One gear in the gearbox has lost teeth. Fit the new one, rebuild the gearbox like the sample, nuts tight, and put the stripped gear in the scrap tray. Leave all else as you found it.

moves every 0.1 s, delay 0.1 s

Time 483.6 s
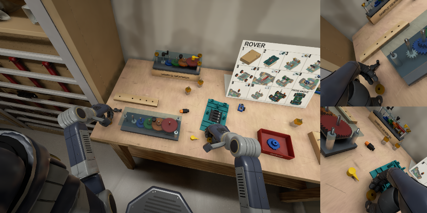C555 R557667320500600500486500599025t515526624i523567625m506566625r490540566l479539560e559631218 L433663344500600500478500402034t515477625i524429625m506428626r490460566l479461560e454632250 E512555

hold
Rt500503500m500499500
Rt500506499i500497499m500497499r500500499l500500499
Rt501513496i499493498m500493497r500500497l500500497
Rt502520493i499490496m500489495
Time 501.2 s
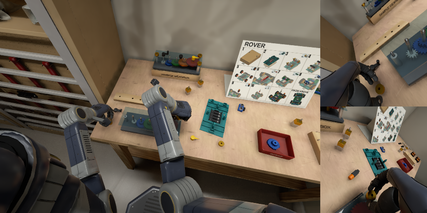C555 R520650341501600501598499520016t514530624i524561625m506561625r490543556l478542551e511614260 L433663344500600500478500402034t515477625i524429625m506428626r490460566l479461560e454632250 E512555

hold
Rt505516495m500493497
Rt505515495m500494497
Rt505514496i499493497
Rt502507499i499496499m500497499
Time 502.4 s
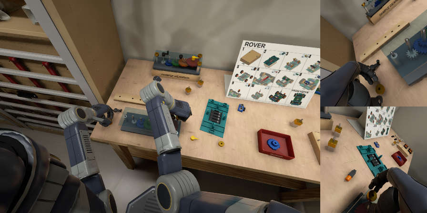C555 R520650341501600500599499514033t515522624i524570626m506570625r490542558l478541553e510612261 L433663344500600500478500402034t515477625i524429625m506428626r490460566l479461560e454632250 E512555

Rm501501500r500498506l501498505
Rr500499505l500499504
R501499499500495500500
R501499498500484500500r500500502l500500502
R501500498500471501500r500500502
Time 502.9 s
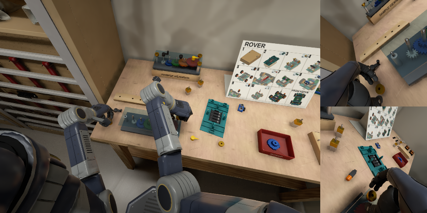C555 R520650341501600500597499525035t515522624i524572626m507572625r490541565l478539558e511615258 L433663343500600500478500402034t515477625i524429625m506428626r490460566l479461560e454632250 E512555

R501500498500459501500l501500501
R501500499500452500500
R501499499500449500500
R501499499500449500500
R500499499500449500500
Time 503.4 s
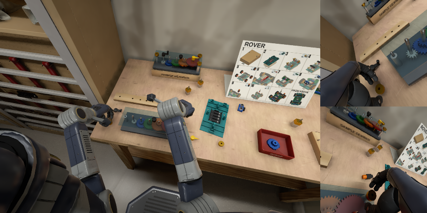C555 R520650342501600499540500592035t515522624i524572626m507571625r490541566l479539559e528627246 L433663344500600500478500402034t515477625i524429625m506428626r490460566l479461560e454632250 E512555

R500500499500449501500e520508495
R501500499500450501500
R501500499500450501500
R501499500500449501500
R501499500500449501500
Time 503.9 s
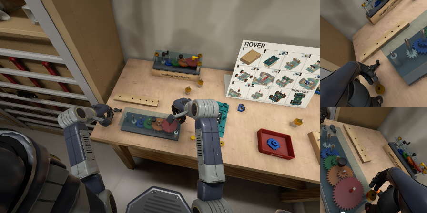C555 R520650341501600500446501584035t515522624i524572626m507571625r490541566l479539559e534628250 L433663344500600500478500402034t515477625i524429625m506428626r490460566l479461560e454632250 E512555

R500500499500449501500e496487539
R500500499500449501500
R500499499500449501500
R502498499500455500500
R502498500500466500500
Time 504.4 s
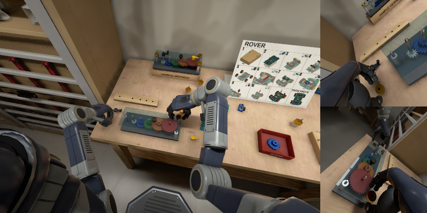C555 R519650341500600501400500506035t515522624i524572626m507571625r490541566l479539559e535620271 L433663343500600500478500402034t515477625i524429625m506428626r490460566l479461560e454632250 E512555

R501499499500479500500
R501499498500491500500
hold
hold
hold
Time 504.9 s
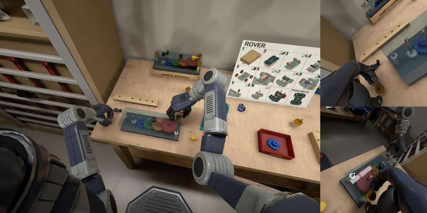C555 R520650341500600501401500486035t515522624i524572626m507571625r490541566l479539559e537617276 L433663343500600500478500402034t515477625i524429625m506428626r490460566l479461560e454632250 E512555

Rt500504500i500494500m500495500
hold
Rt500504500i500494500m500495500
Rt500504501i500495500m500495500
Rt500503500m500496500
Rt500504500
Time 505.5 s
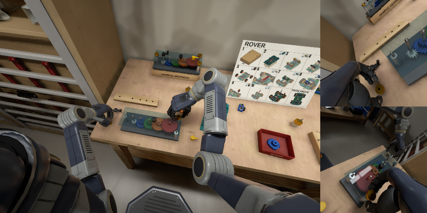C555 R520650341500600500401500486022t515527625i524564626m507565626r490541566l479539559e536617276 L433663343500600500478500402034t515477625i524429625m506428626r490460566l479461560e454632250 E512555

Rt500504499i499497499m500497499r500500499
Rt501512496i499493497m499494497r500500497l500500498
Rt502519493i498489496m499490495
Rt502520494r500500497l501500497
R500499499500504500500t502519494i498489497r500500497
R500499499500513500500m500491497l501500498
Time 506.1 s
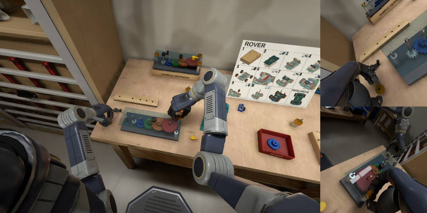C555 R520650341500600500401500487017t515530624i524562625m506562624r490541563l479539557e536617275 L433663343500600500478500402034t515477625i524429625m506428626r490460566l479461560e454632250 E512555

R500499499500523500500r500500497l500500498e493508483
R500499499500533500500l500500498
R500499499500539500500
R500500499501540500500m500492497r500501497l500501498
R500500499501540500500
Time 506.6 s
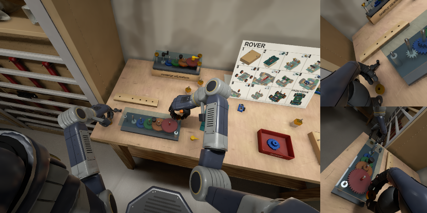C555 R519650341500600500410500543017t515530624i524562625m506561625r490540560l479539554e534625261 L433663343500600500478500402034t515477625i524429625m506428626r490460566l479461560e454632250 E512555

R500500499500541500500e498511469
R500500499500541500500t502518494i498491497m500493497r500501498l500501498
R500500499500540500500
R500500499500540500500t502517495
R500500499500541500500r499501499l500501500
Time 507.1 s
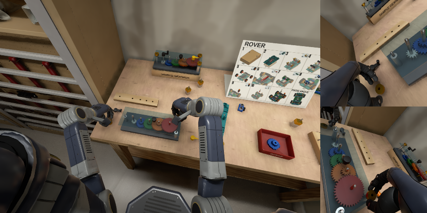C555 R520650341500600500466500594017t514530624i524562625m506562625r490542556l479541551e534629246 L433663344500600500478500402034t515477625i524429625m506428626r490460566l479461560e454632250 E512555

R500500499500541500500
R500500499500541500500
R501500499500541500500e477492504
R501500499500541500500
R500500499500541500500t503516495m500494497r500501500
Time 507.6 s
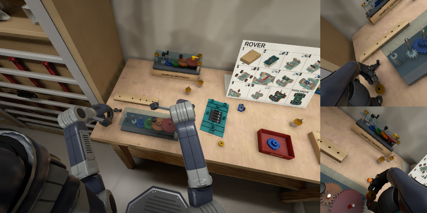C555 R520650342500600501542500591017t514530624i524561625m506562625r490543556l478542551e525626246 L433663344500600500478500402034t515477625i524429625m506428626r490460566l479461560e454632250 E512555

R500500499500541500500
R500500499499541500500
R500500499499541500500t504518494i498490497m500492497
R500500499500536500500t505519494
R500499499500528500500m500491497
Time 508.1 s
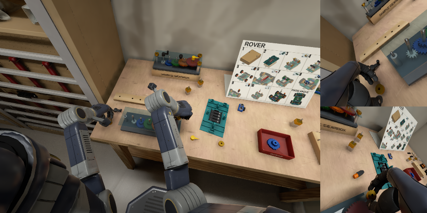C555 R520650341501600501594499535017t513530624i524562625m506562625r490543556l478542551e512616257 L433663344500600500478500402034t515477625i524429625m506428626r490460566l479461560e454632250 E512555

R500499499499518501500i498489496
hold
hold
Rt503513496i498492497m500494497
Rt501505499i499497499m500498499
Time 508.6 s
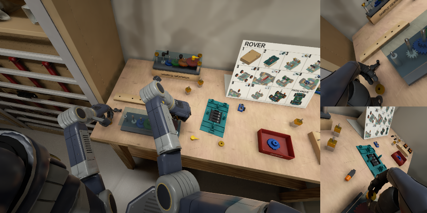C555 R520650341500600500599500514017t514530624i524562625m506563625r490543556l478542551e510612261 L433663344500600500478500402034t515477625i524429625m506428626r490460566l479461560e454632250 E512555

Rt500499500i500501500m500501500
Rt500498500i500502500m500502500
Rt500497500i500503500m500503500
R501500499t500496500i500504500m500504500
Rt501495500i499508500m500507500r500498503l501498503
Rt501496500i500506500r500499503l500499503
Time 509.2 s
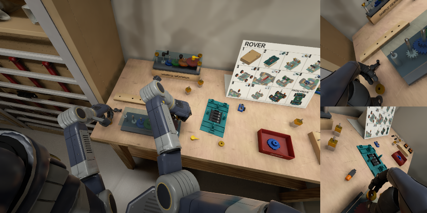C555 R520650341500600500599500514028t514525624i524568626m506569625r490543557l478542552e510612261 L433663344500600500478500402034t515477625i524429625m506428626r490460566l479461560e454632250 E512555

Rt501497500i500503500m500503500r500498506l500499504
Rl500499502
R501499499500499500500l501498504
R501499499500489500500r500500502l501499504
R500500499500477500500r500500502l501499503e508513482
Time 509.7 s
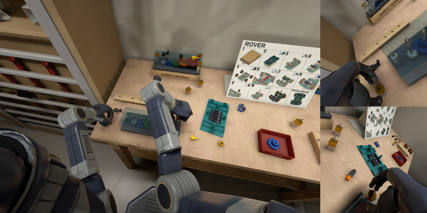C555 R520650341500600500598500521034t515523624i524571626m506572625r490541563l479539558e511614260 L433663343500600500478500402034t515477625i524429625m506428626r490460566l479461560e454632250 E512555

R501500498500465500500r500500502l500500502
R501499498500455500500r500500502
R501499499501450500500
R500500499500449500500
R501500499500449500500
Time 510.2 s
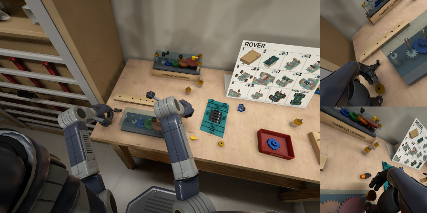C555 R520650342501600500549500587034t515523624i524571626m506572625r490541566l479539560e525626247 L433663344500600500478500402034t515477625i524429625m506428626r490460566l479461560e454632250 E512555

R501499499500449501500
R501499499500450501500
R501500499500450501500e509501508
R501500499500449501500
R501500499500449501500
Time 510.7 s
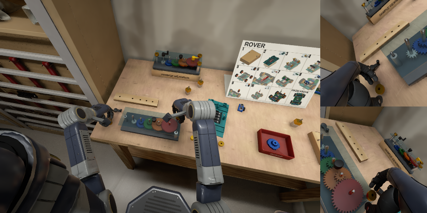C555 R519650341501600500455501589034t515523624i524571626m506572625r490541566l479539560e534628248 L433663344500600500478500402034t515477625i524429625m506428626r490460566l479461560e454632250 E512555

R501500499500449501500
R501499500500449501500e496485543
R501499500500449501500
R500499499499451500500
R501499499499460500500
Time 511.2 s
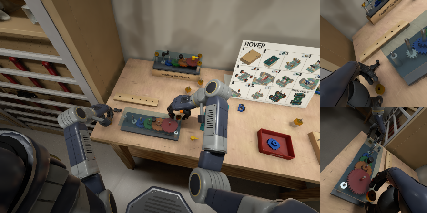C555 R519650341501600500401500513034t515523624i524571626m506572625r490541566l479539560e534620270 L433663344500600500478500402034t515477625i524429625m506428626r490460566l479461560e454632250 E512555

R501498500500472500500
R501499499500485500500
hold
hold
hold
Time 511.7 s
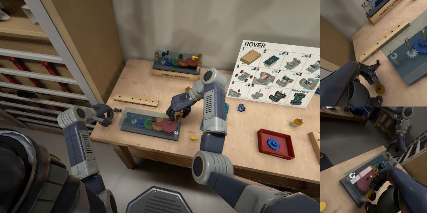C555 R519650341500600500401500486034t515523624i524571626m506572625r490541566l479539560e536617276 L433663343500600500478500402034t515477625i524429625m506428626r490460566l479461560e454632250 E512555

Rt500504501i500494500m500495500
hold
Rt500504500i500494500m500495500
Rt500505500i500495500m500495500
Rt500503500i499498500m500499500
Rt501509498i499495499m500496499r500500499l500500499
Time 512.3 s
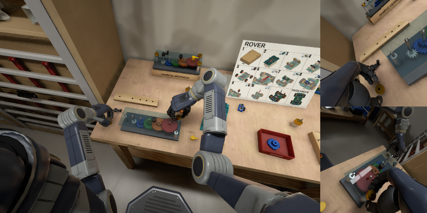C555 R519650341500600500401500486022t515528625i524564626m506565625r490541566l479539560e536617276 L433663343500600500478500402034t515477625i524429625m506428626r490460566l479461560e454632250 E512555

Rt501516495i499492497m500494497r500500497l501500497
hold
R500499499500505500500t501515495i499491497m500494498r500500497l501501497
R500499499500513500500t501514496r500500497l501500497
R500499499501523500500t502514496m500495499l500500498
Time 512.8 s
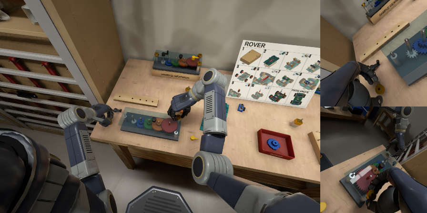C555 R519650341500600500400500492017t514530624i525563625m506563624r490541562l479540556e535618274 L433663343500600500478500402034t515477625i524429625m506428626r490460566l479461560e454632250 E512555

R500499499501533500500i498492498r500500497l500500498e492513474
R500499499500539500500
R500499499500540500500t503516496m499495498r500501497l500501498
R500500499501540500500t504518494i498490497m499494497l500501498
R500500499501540500500t504520494i498489497m500493497r500501498
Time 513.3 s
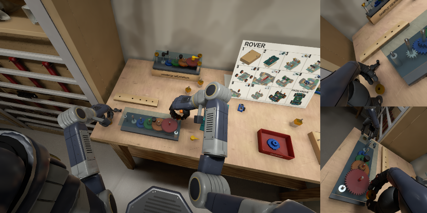C555 R520650341500600500417501556017t514530624i524563625m506562625r490541558l479540553e533626257 L433663344500600500478500402034t515477625i524429625m506428626r490460566l479461560e454632250 E512555

R500500499500541500500t504521493i498489496m500493497r500501498l500501499
R500500499500541500500l500501499e499506476
R500499499500540500500t504519494r500501499
R500499500500540500500
R500499500501541500500
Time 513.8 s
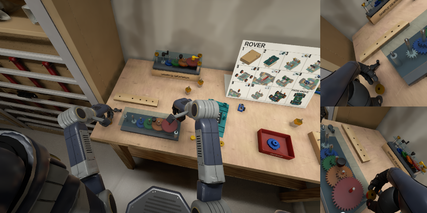C555 R520650341500600500481500598017t514531624i525562625m506562624r490542556l478542551e533629245 L433663344500600500478500402034t515477625i524429625m506428626r490460566l479461560e454632250 E512555

R500499500501541500500t504520493
R500500500500541500500
R500500500500541500500e472488509
R500499500500541500500
R500500499499541500500
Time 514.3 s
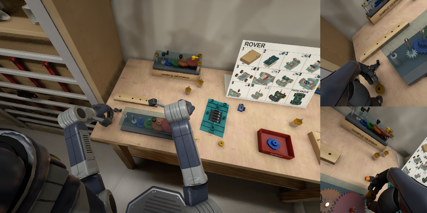C555 R520650342500600501556499583016t514530624i524562625m506561624r490542556l478542551e522624247 L433663344500600500478500402034t515477625i524429625m506428626r490460566l479461560e454632250 E512555

R500500499499541500500t505521493m500494498
R500500499499541500500
R500499500499536500500
R500499500499528500500
R501500499500518500500
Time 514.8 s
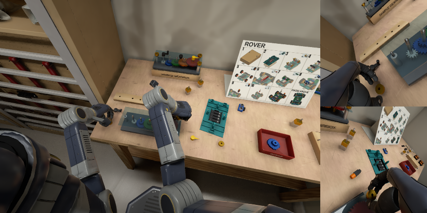C555 R520650341500600500597500525016t514531624i524562625m506562625r490542556l478542551e510613259 L433663344500600500478500402034t515477625i524429625m506428626r490460566l479461560e454632250 E512555

R501500499500508500500
hold
hold
Rt504516496i498491498m500495498
Rt501505499i499497499m500498499
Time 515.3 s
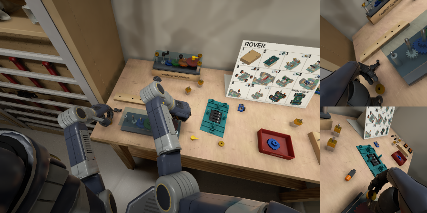C555 R520650341501600501599499514018t514530624i524563625m506562625r490542556l478542551e509612261 L433663344500600500478500402034t515477625i524429625m506428626r490460566l479461560e454632250 E512555

Rt500499500i500501500m500501500
Rt500498500i500502500m500502500
Rt500497500i500503500m500503500
Rt500496500i500504500m500504500
R500499499t501494500i500506500m500507500r500500503l500500503
Rr500499504l500499503
Ri499503500r500498507l501498506
